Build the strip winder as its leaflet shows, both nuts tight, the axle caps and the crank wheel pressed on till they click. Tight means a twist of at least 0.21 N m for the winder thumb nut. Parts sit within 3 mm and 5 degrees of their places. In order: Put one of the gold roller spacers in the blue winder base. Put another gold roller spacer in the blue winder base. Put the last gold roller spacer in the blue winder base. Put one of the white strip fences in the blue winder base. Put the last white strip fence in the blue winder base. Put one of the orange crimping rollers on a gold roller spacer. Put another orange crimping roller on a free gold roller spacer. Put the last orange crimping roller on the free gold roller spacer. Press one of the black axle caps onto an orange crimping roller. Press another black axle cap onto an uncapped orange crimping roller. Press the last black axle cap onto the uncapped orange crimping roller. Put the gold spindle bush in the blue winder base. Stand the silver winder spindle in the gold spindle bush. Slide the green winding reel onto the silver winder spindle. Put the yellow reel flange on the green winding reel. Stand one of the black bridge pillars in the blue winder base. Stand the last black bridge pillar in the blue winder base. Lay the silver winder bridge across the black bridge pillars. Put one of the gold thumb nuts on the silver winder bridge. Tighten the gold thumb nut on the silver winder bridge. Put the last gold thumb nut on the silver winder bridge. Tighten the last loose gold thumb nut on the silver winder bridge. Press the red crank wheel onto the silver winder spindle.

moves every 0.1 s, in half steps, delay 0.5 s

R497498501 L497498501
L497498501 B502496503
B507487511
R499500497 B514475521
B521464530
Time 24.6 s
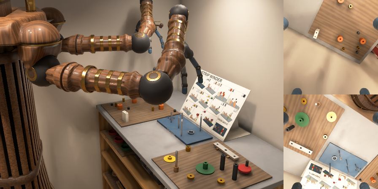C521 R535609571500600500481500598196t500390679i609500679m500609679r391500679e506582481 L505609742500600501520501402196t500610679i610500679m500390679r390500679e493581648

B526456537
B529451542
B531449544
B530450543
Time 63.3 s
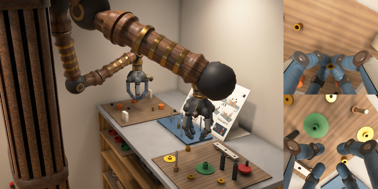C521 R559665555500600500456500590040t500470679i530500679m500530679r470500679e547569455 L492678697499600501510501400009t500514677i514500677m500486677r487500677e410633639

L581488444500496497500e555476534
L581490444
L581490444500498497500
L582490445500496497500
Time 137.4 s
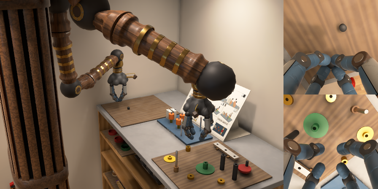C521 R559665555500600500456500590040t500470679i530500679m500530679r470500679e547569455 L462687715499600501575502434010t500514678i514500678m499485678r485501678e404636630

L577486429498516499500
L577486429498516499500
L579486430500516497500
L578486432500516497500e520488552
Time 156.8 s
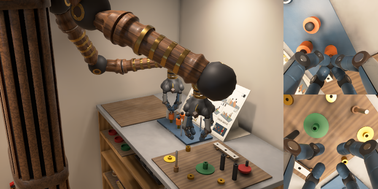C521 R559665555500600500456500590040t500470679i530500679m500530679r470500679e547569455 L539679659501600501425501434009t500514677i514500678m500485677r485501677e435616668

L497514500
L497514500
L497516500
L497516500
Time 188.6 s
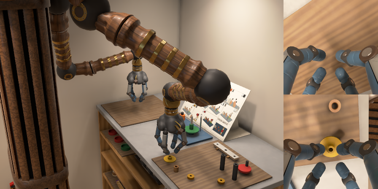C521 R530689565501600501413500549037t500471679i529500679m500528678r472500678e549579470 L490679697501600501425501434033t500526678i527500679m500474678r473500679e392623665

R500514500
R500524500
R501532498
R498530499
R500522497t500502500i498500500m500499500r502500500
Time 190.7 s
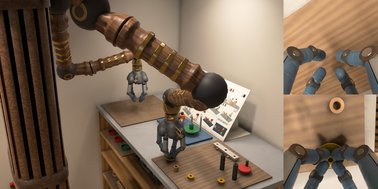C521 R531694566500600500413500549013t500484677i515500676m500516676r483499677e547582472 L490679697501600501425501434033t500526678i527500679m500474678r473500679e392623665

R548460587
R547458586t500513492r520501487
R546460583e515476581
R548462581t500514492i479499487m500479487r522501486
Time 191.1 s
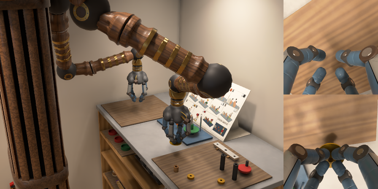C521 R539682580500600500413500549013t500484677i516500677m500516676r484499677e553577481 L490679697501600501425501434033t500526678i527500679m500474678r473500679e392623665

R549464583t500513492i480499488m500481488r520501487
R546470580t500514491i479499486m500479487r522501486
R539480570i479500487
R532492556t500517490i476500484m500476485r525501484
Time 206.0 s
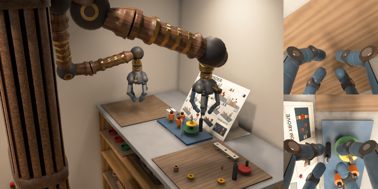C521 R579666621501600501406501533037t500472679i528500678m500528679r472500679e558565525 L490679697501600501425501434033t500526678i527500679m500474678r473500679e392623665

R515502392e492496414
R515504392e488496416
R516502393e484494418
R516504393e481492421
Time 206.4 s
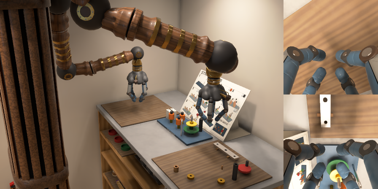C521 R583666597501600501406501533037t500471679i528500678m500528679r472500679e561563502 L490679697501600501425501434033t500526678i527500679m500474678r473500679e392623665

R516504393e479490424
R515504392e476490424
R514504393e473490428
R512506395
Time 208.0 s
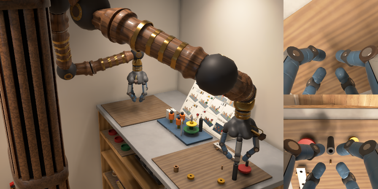C521 R595675526500600500406500533037t500471679i528500678m500528679r472500679e544561444 L491679697500600501425501434033t500526678i527500679m500474678r473500679e392623665

R496498502
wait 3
R499506502e507500511
R499518502
R499530502
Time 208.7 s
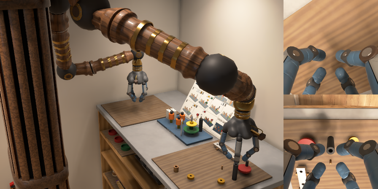C521 R595675526500600500406500533037t500471679i528500678m500528679r472500679e545561444 L490679697501600501425501434033t500526678i527500679m500474678r473500679e392623665

R500538500
R498534499
R498526499t500503500i498500500m500498500r502500500
R497518500t500508500i493500500m500492500r508500500
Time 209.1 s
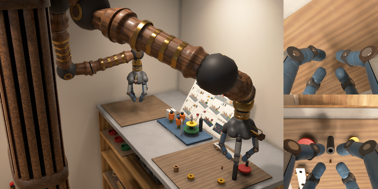C521 R595676527500600500405500533037t500471679i528500678m500528679r472500679e545561445 L490679697501600501425501434033t500526678i527500679m500474678r473500679e392623665

R497510500t500512500i489500500m500488500r512500500
Rt500503498i496500498m500496498r504500498
R497500500t500511494i484500492m500484491r516500491
Rt500503500i497500500m500497500r503500500
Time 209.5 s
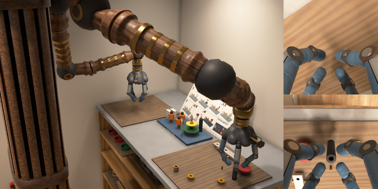C521 R595684527500600500406500533037t500471679i528500678m500528679r472500679e545565447 L490679697501600501425501434033t500526678i527500679m500474678r473500679e392623665

R497498500t500498501i502500501m500502501r498500501
Rt500506496i490500494m500490494r510500494
R497498500t500515489i476499483m500476483r524500483
R497488500t500521486i470500478m500470478r530500478
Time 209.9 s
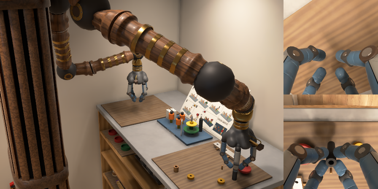C521 R595686527500600500406500533020t500480678i520500677m500519678r481500678e544567448 L490679697501600501425501434033t500526678i527500679m500474678r473500679e392623665

R497474500m501471479r529501479
R497456500i472499480
R495442506i472498481e511466493
R484438526r529502479
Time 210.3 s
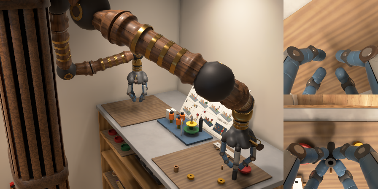C521 R595686527500600500406500533015t500482677i517500676m500517676r483500676e544567448 L490679697501600501425501434033t500526678i527500679m500474678r473500679e392623665

R474444548m502472480
R464458571
R459466583
R454474589e531500558
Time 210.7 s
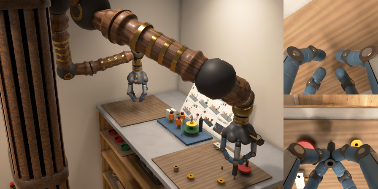C521 R595679527501600500406501533012t500484676i516501675m499515675r484499675e544564447 L490679697501600501425501434033t500526678i527500679m500474678r473500679e392623665

R454480589e530502562
R454480589e527508565
R454480589i473497480m503472480r529503479e526508567
R452482589
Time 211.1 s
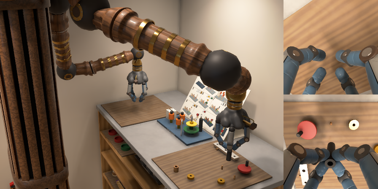C521 R589668539501600501406501533012t500484676i516501675m499515675r484499675e548559449 L490679697501600501425501434033t500526678i527500679m500474678r473500679e392623665

R452484589
R453484591
R454482589
R456482587e516504582
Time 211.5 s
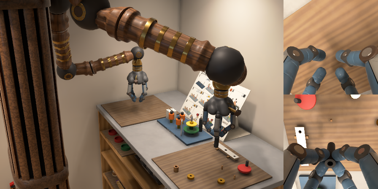C521 R580664559501600500406501533012t500484676i516501675m499515675r484499675e554559461 L490679697500600501425501434033t500526678i527500679m500474678r473500679e392623665

R456482587e514500585
R454482589e510502587
R453482588
R455484585t499519487i473496481m503472481r529504479
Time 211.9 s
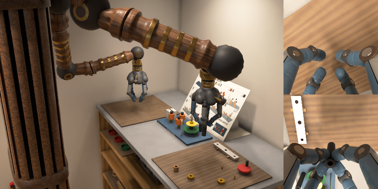C521 R569661579500600500406500533012t500484676i516501675m499515675r484499675e558562476 L490679697500600501425501434033t500526678i527500679m500474678r473500679e392623665

R459484580
R463492565
R469498552e495500557
R481504533
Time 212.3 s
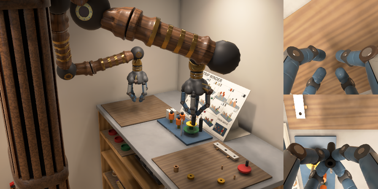C521 R560657599500600500406500533012t500484676i516500675m499515675r484499675e561562494 L490679697500600501425501434033t500526678i527500679m500474678r473500679e392623665

R492506517
R498506503
hold
hold
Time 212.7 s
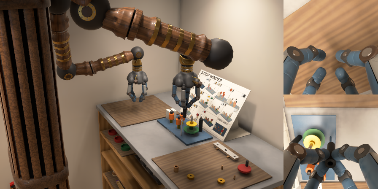C521 R551655615500600500406500533012t500484675i516500675m500515675r484500675e561564512 L490679697501600501425501434033t500526678i527500679m500474678r473500679e392623665

hold
hold
hold
R499498494
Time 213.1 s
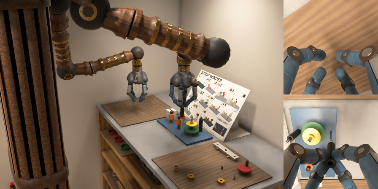C521 R550656619500600500406500533012t500484675i516500675m500515675r484500675e560564517 L490679697501600501425501434033t500526678i527500679m500474678r473500679e392623665

hold
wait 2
R499504494501502498500
R499510494502502497500
R498514496
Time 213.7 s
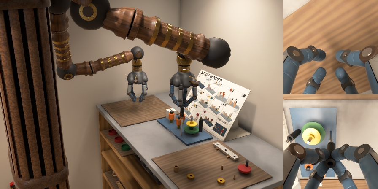C521 R550656619500600500406500533012t500484675i516500675m500515675r484500675e560564517 L490679697501600501425501434033t500526678i527500679m500474678r473500679e392623665

R498514496501500498500
R498516496
R500516497
R500512497
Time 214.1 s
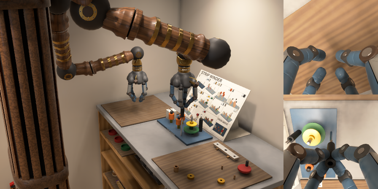C521 R550657619501600501406501533012t500484675i516500675m500515675r484500675e560564516 L490679697501600501425501434033t500526678i527500679m500474678r473500679e392623665

R500506497
R498502496
R498500496
hold
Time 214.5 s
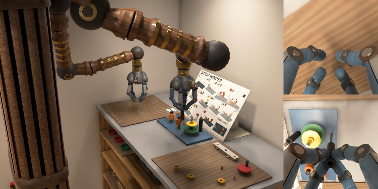C521 R550661618502600501406502534012t500484676i516500675m500515675r484500675e559566516 L490679697501600501425501434033t500526678i527500679m500474678r473500679e392623665

Rt499520487m504472480r529503479
R500500497
R500510497
R498524499
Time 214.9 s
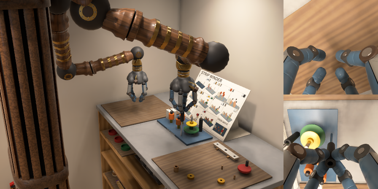C521 R550662618502600501406502534012t500484676i516500675m500515675r484500675e559567516 L490679697501600501425501434033t500526678i527500679m500474678r473500679e392623665

R497544498
R497560498e487526513
R498564496
R498560496
R498550496
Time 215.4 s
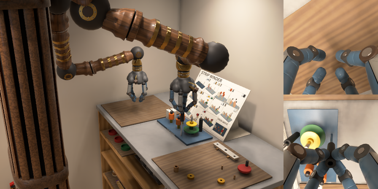C521 R550663618502600501406502534012t500484676i516500675m501515675r484500675e559568516 L490679697501600501425501434033t500526678i527500679m500474678r473500679e392623665

R498538496t499515490i478498486m502478486r522501485
R498524496t500505497i492499496m501492496r508500496
R500514497t500499500i501500500m500501500r499500500
R500506497t500499500i501500500m500501500
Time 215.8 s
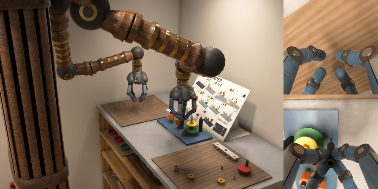C521 R550675619502600501406501534012t500484676i516500675m501515675r485501675e556573518 L490679697501600501425501434033t500526678i527500679m500474678r473500679e392623665

Rt500499500i501500500m500502500r499501500
Rt500498500i502500500m500502500r498500500
R500498497t500497500i503500500m500503500r497500500
R500486497i503500499m500502499r497500499
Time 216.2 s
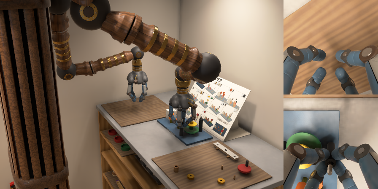C521 R550685619502600501406501533013t500483676i516500676m501516676r484500675e553578519 L490679697501600501425501434033t500526678i527500679m500474678r473500679e392623665

R497472498t500498500i502500500m500503500r498500500
R497450498t500496502i504500502m500505502r496500502e513474500
R501434496t500495502i505500503m499506503r495499503e518464497
R506436487i505500503r495499503
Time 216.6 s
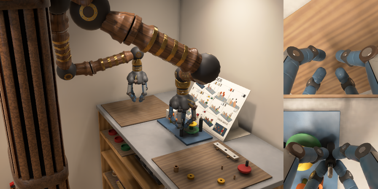C521 R550685618502600501406502533018t500481676i519500676m501518676r482501676e553579519 L490679697501600501425501434033t500526678i527500679m500474678r473500679e392623665

R507450472499500502500t500497501m499503501
R513466454498500503500i502500501m500502501r497500501
R515482446
R512492453
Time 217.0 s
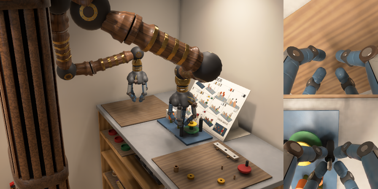C521 R550680618502600502406502534025t500478676i522500676m501522676r479501676e555576518 L490679697501600501425501434033t500526678i527500679m500474678r473500679e392623665

R507498469499500502500
R504498485 L498498499
R501498496499500502500
hold
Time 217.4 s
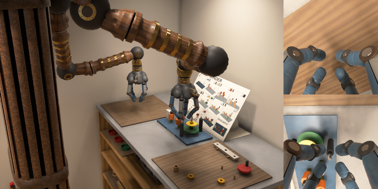C521 R552669613502600501406501534034t500473678i526500679m500527678r474500679e558570512 L490679697501600501425501434033t500526678i527500679m500474678r473500679e392623665

hold
Rt500499501i502500500m500501501r499500500
Rt500488505i517500506m500512504r483500506
Rt500462508i555500508m500539507r444500507
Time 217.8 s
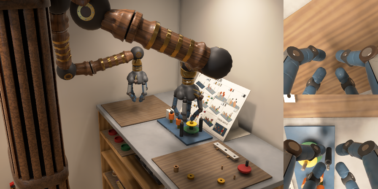C521 R554668606501600501406501534035t500473678i527500679m500527679r472500679e559570505 L490679697501600501425501434033t500526678i527500679m500474678r473500679e392623665

Rt500441505i595500492m500564504r405500492
Rt500437496i594500477m500567496r407500477
Rt500456493i561500476m500548493r441500476
Rt500475493m500524493r475500485
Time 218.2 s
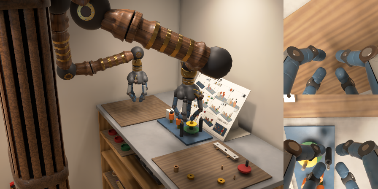C521 R554668606500600500406500534035t500473679i527500679m500527679r472500679e559570505 L490679697501600501425501434033t500526678i527500679m500474678r473500679e392623665

Rt500489497i512500491r485500489
Ri507500494
hold
R500500497500498500500t500509500i504500496m500497500
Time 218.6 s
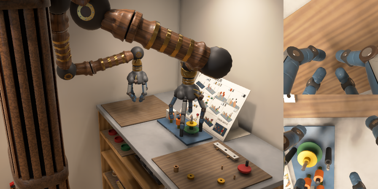C521 R554668606500600500406500534152t500414686i614500679m500586686r386500678e559570505 L490679697501600501425501434033t500526678i527500679m500474678r473500679e392623665

R506500492500488500500t500514500m500491500
R517500485500476500500m500488500e507482498
R537504473500470500500t500509500m500489500
R557506461500470500500t500506500m500489500
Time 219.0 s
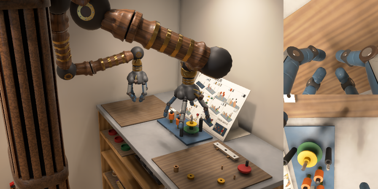C521 R554668606500600500406500534196t500389679i642500662m500609679r356500659e559570505 L490679697501600501425501434033t500526678i527500679m500474678r473500679e392623665

R571508449500470500500t500505500m500488500
R579508446501470498500t500505500m500488500
R581508444500472500500t500506500m500488500e505482468
R582510445500472500500t500507500m500488500e504484473
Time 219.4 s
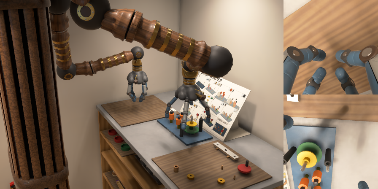C521 R556668605500600500403500525180t500401679i642500661m500601679r354500658e559568505 L490679697501600501425501434033t500526678i527500679m500474678r473500679e392623665

R581518444500470500500t500508500m500488500e500494477
R576526446501470498500t500508500m500488500e498502483
R570536451501472498500t500508500m500488500e496508492
R561548459501472498500t500508500m500488500
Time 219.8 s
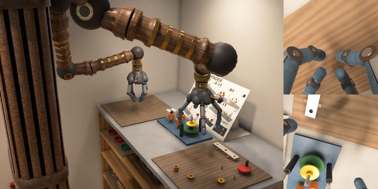C521 R570670596501600500400501501158t500409679i641500662m500586679r354500658e561564497 L490679697501600501425501434033t500526678i527500679m500474678r473500679e392623665

R540552473500470500500t500508500m500488500
R520550485500472497500t500508500m500488500
R507536495500476497500t500510500m500488500
R500520497500482497500t500512500m500488500
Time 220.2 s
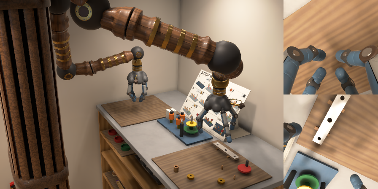C521 R588674584500600500402500478134t500418679i641500662m500572679r354500658e561562491 L490679697501600501425501434033t500526678i527500679m500474678r473500679e392623665

R500508497501490498500t500512500m500488500
Rt500512500m500488500
Rt500513500m500487500
Rt500513500m500489500
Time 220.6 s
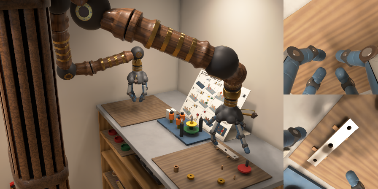C521 R598686578499600501410500457110t500428679i641500662m500558679r354500658e559567493 L490679697501600501425501434033t500526678i527500679m500474678r473500679e392623665

Rt500513500m500494500
Rt500513500m500497500
Rt500504499m500497499
Rt500506497i503500497m500488495r503500502
